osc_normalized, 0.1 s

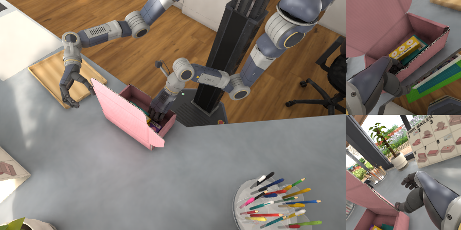R 637 -202 891, -1 94 -35, 100 1 0, 55, tips 14 12 124, 21 83 126, 4 82 126, -12 83 122, -27 85 109. L 423 -18 771, -14 -5 -99, -99 3 14, 44, tips 15 -17 125, 21 -75 125, 4 -75 125, -12 -77 121, -28 -79 109. Base. Camera 808 282 1554, -45 -26 -86, -65 75 11

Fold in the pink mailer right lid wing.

[-0.031, 0.020, -0.001, -0.001, -0.001, -0.007, -0.18, 0.000, 0.000, 0.000, 0.000, 0.000, 0.000, 0.000, 0.000, 0.000, 0.000, 0.000, 0.000, 0.000, 0.000, 0.000, 0.000, 0.000, 0.000, 0.000, 0.000, 0.000, -0.06, 0.000, 0.000, 0.000, 0.000, 0.000, 0.000, 0.000, 0.000, 0.000, 0.000, 0.000, 0.000, 0.000, 0.000, 0.000, 0.000, 0.000, 0.000]
